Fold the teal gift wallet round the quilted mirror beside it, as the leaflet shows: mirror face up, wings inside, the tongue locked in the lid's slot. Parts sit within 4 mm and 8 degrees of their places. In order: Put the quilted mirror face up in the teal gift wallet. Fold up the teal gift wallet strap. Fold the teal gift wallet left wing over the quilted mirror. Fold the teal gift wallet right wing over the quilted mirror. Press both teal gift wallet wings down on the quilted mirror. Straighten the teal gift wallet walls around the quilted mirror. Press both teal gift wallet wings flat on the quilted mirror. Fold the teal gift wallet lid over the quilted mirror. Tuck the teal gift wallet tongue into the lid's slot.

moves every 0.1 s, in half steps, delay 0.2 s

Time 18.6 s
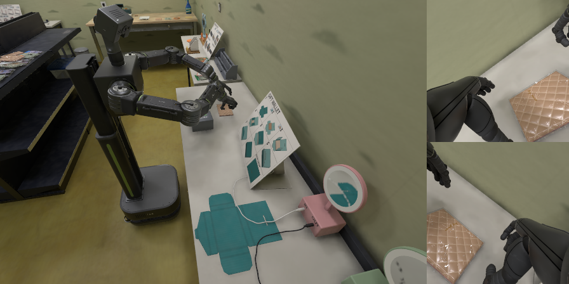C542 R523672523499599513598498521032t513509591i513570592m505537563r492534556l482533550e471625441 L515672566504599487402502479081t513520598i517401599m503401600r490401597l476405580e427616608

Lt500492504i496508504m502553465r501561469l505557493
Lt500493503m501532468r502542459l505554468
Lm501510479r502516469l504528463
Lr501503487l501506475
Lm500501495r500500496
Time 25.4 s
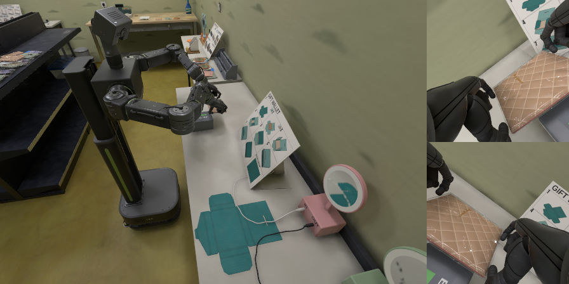C542 R505658487500599513599498517031t511509591i513568592m505537563r492534556l482533550e467609401 L498658523503599486401501483031t511491591i513431592m505464563r492466555l482467550e434609591

Rt513499499i501499500 Li501501499 B499445494
Lt515502498 B498440493
B498436492
Ri501499500 B498433492
Ri501500500 B498430491
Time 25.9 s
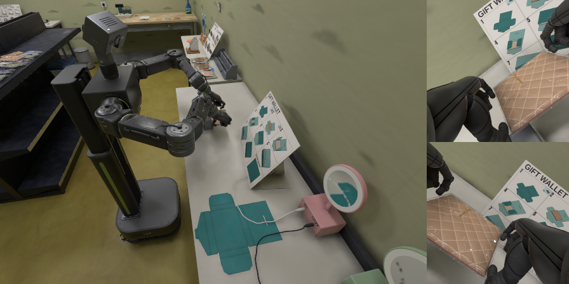C542 R509658454500599513599498515031t511509591i513569592m505537563r492534556l482533550e469609370 L503658492503599486401501486031t511491591i513431591m505464563r492466555l482467550e441609560

Li501500500 B498427491
Rt513498499 Lt514502499i501500501 B499426491
Ri501500500 Li501499501 B499425492
R495498510 B498426492
B497427492
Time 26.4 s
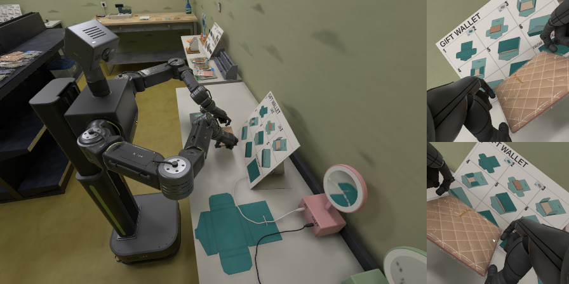C542 R513658417500599514599498512031t511509591i513569591m505537563r492534556l482533550e471609338 L508658454503599486401501489031t511491591i513431591m505464563r492466555l482467550e447609529

Ri501501500 B498429491
Lt513502499 B498430491
B498433492
Li501498500 B498437493
B499442493
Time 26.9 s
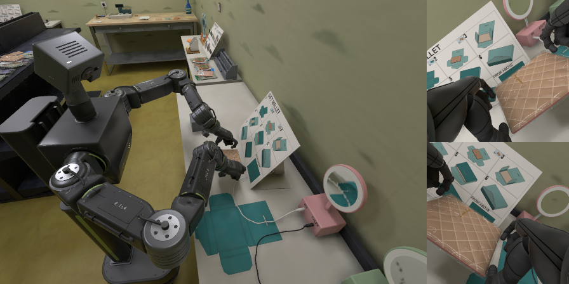C542 R516658372501599514600498509031t511509591i513569591m505537563r492534556l482533550e471609290 L512658409502599487400501492031t511491591i513431592m505464563r492466555l482467550e454609482

Ri501501500 B499447494
B499452495
B499458495
B499465496
Ri501501501 B499472497
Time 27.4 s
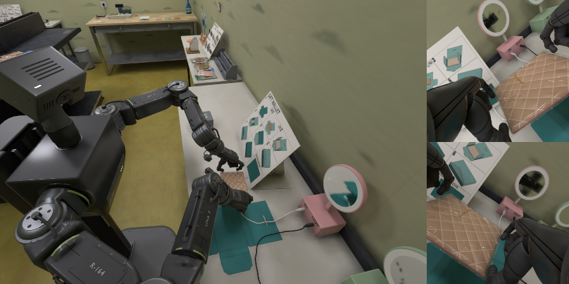C542 R517658344501599514600498507032t511509591i513569591m505537563r492534556l482533550e471609266 L514658381502599487400501494032t511491591i513430592m505464563r492466555l482467550e458609458

Lt513502499 B500478497
Lt512502499 B500485498
B500493499
Li499501500
Rt513497500 Lt513500499
